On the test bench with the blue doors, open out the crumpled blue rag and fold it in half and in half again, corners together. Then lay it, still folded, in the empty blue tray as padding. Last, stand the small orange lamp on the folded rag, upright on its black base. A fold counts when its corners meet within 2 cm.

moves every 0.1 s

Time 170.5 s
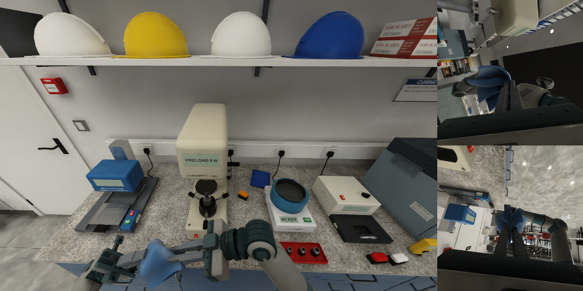C534 R464628295410544502498500400011e575659262 L448624294582442499442418502003e391649212

hold
hold
hold
L501499498500500500505
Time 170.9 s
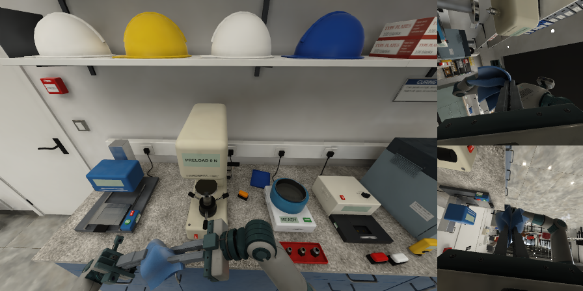C534 R464628295410544502498500400011e575659262 L448625294582443499443418501003e391649212

hold
L501499499500500500527
hold
L502499499
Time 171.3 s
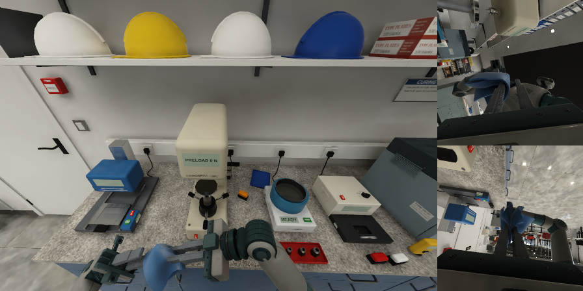C534 R464628295410544502498500400011e575659262 L448625294582443499443418502030e391649212

hold
L496503499
L485510499501500500500
L477516498503499500500
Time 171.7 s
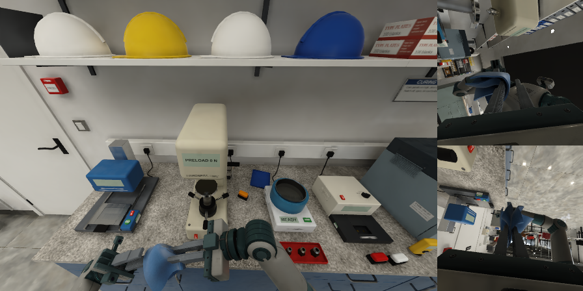C534 R464628295410544502498500400011e575659262 L447626294582443499443418501030e390649212

R501499499 L474519497506497500500
L478517495512493500500
L485512494520487499500
R500499499500500502500 L491509492526482499500
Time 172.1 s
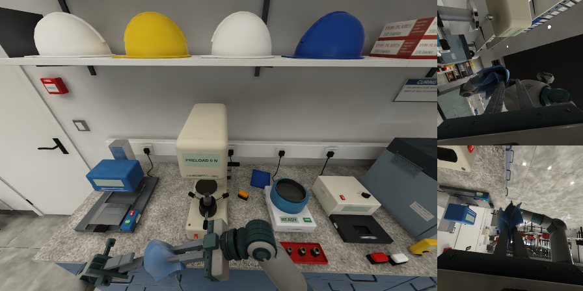C534 R464628295410544502498500400011e575659262 L439631294582443498443419489030e391649213

R498499498500500507500 L495507491530479499500
R496499498500500511500 L496506491532478499500
R494499498500500514500 L497506491532478499500
R494498499501500516500 L497506490532478499500
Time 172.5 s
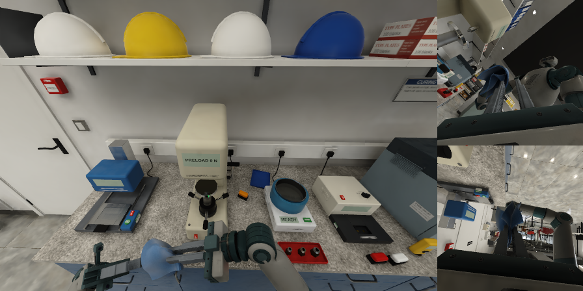C534 R463628295407536502498500400011e577660256 L437634291582443498449430450030e400654212

R493498499501500516500 L497506490532478499500
R494498499501501516500 L497506490532478499500e525508501
R494498499500501516500 L497506490532478500500e513504499
R494498499500501516500 L496506490532478500500e502500496
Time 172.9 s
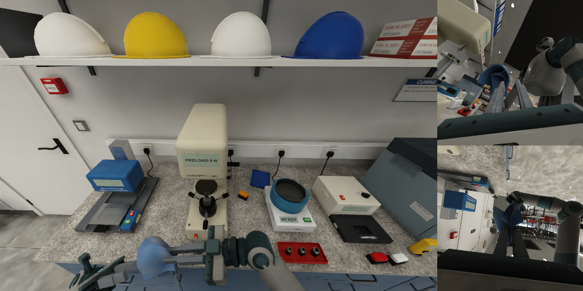C534 R460628295402519502498500400011e579662247 L436636288582443498465453419030e409657212

R494499499500500515500 L496507490532478500500e491496493
R496499500500500513500 L496506491532478499500e489495493
L496506491532478499500e489494493
L497505492527481499500e495497495
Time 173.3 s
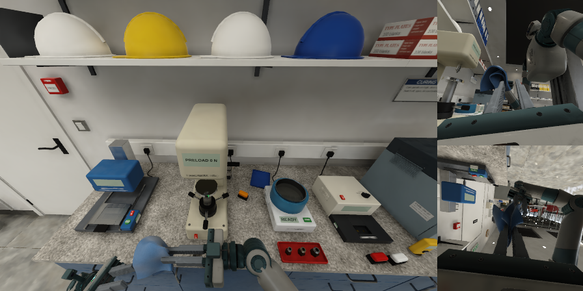C534 R459627295400506502498499400011e580662241 L435638286582443498484480403030e406655210

hold
L500501496509494500500
hold
hold
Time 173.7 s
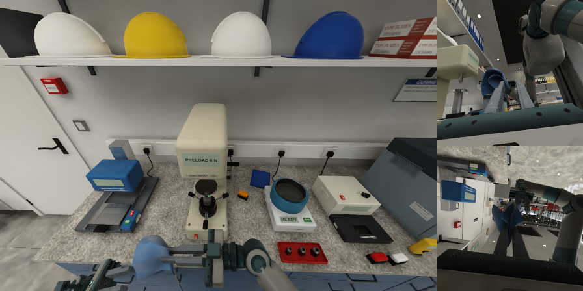C534 R459627295400504502498499400011e580662241 L434639285582443498497500400030e406655209

hold
hold
L505496500500500500520
L509492501
L513489501
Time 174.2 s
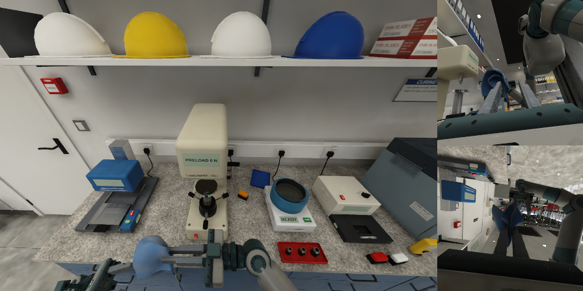C534 R459627295400504502498499400011e580662241 L435638285582443498498500400050e406655209

L515488501
L515489501
L514489501
L513490500
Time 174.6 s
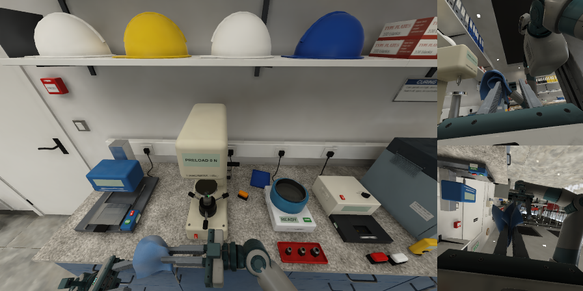C534 R459627295400504502498499400011e580662241 L439635286582443498498500400050e409656208

L513490500
L513490499
L513490499
L513490499
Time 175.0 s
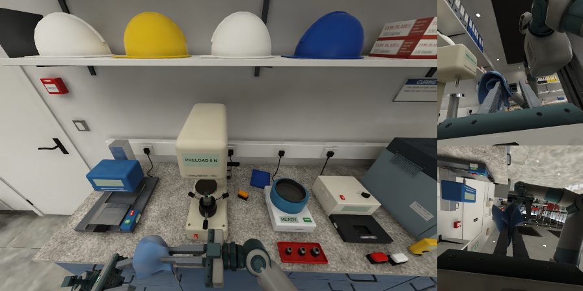C534 R459627295400504502498499400011e580662241 L442632286582443498498500400050e410656207

L512491499
L509493499
hold
hold
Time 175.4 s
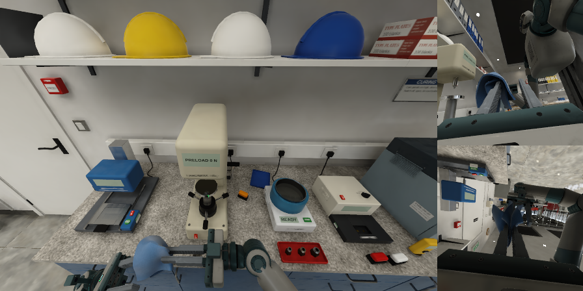C534 R459627295400504502498499400011e580662241 L446630286582443498498500400050e412656206

hold
hold
hold
hold
hold
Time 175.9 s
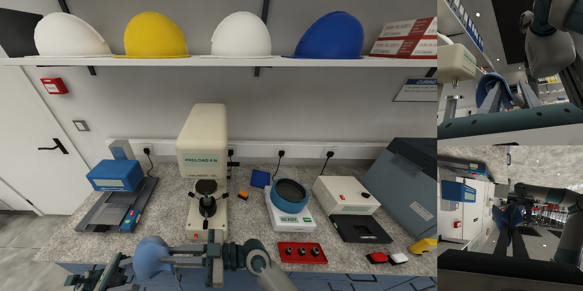C534 R459627295400504502498499400011e580662241 L446630286582443498498500400050e412656206

L496505498
L491510498
L489514499500500499500
L492514499
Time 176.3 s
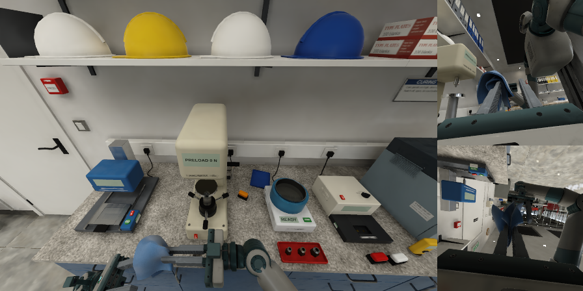C534 R459627295400504502498499400011e580662241 L443633286582442498498500400050e411656207

L499510500
L505504500
L510497500
L512493499
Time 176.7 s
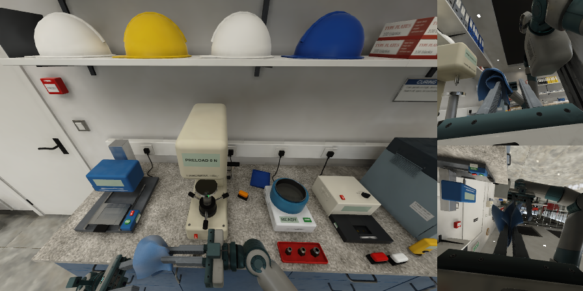C534 R459627295400504502498499400011e580662241 L444634286581442498498500400050e412657208

L513490499
L512490499
L509492499
hold
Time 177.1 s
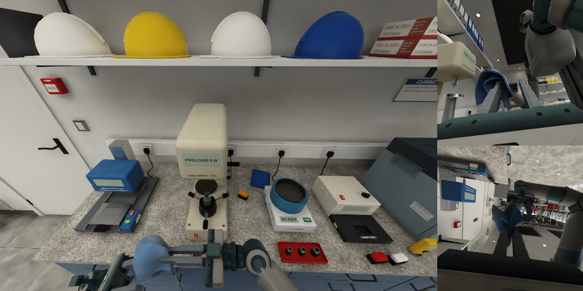C534 R459627295400504502498499400011e580662241 L448632286582442498498500400050e414657207

hold
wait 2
L502497499
L503495500
L504492501500500501500
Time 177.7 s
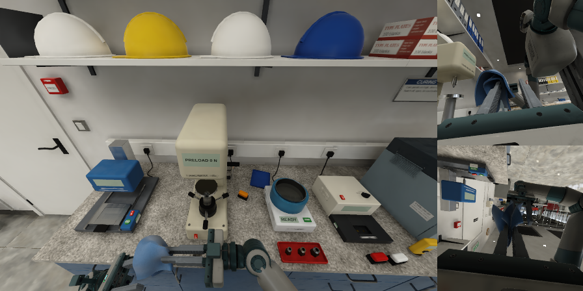C534 R459627295400504502498499400011e580662241 L448631287582442498498500400050e414657207

L504492502
R502499498500500496500 L503493501
R504500498500500491500 L501495501
R506500498500500487500 L500496500
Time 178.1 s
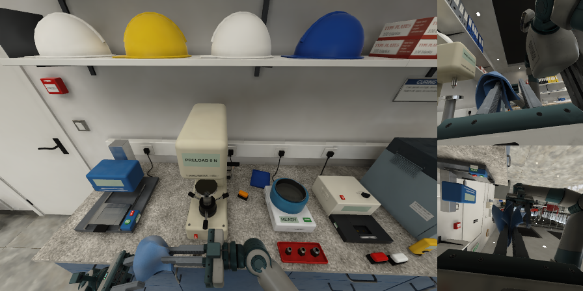C534 R459627295400507502498499400011e580662242 L449629287582443498498500400050e414657207

R507500498500500485500 L500496500
R507500499500500485500 L499496500
R508500499500500485500
R508500499500500485500 L499497499
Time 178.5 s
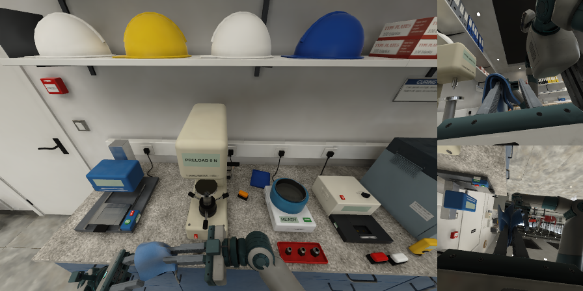C534 R461628295403523502498500400011e579661249 L449628288582443498498500400050e414657207

R509500499500500484500 L499497499
R508500499500500484500 L499497500
R508500499500500485500e483496528 L499497500
R506500499500500489500e484497518
